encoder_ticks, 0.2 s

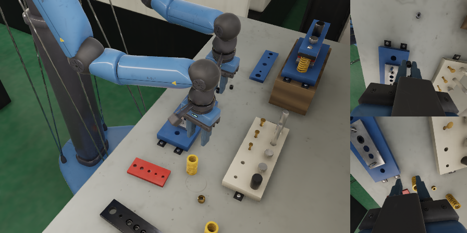R joints -3 11 91 1 -102 -72, 502 -191 100, 0 1 -100, 97 -26 -1, 38. L joints -24 15 85 0 -100 109, 488 31 100, 0 0 -100, 100 -9 0, 15. Torso joints 799. Base. Camera 672 -742 789, -28 63 -73, 91 41 0
2014,2172,3083,2055,886,1230,38,1770,2218,3020,2046,906,3288,15,799,0,0,2048

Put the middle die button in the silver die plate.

2081,2215,3013,2051,916,1161,38,1693,2214,3037,2050,891,3365,8,799,0,0,2048
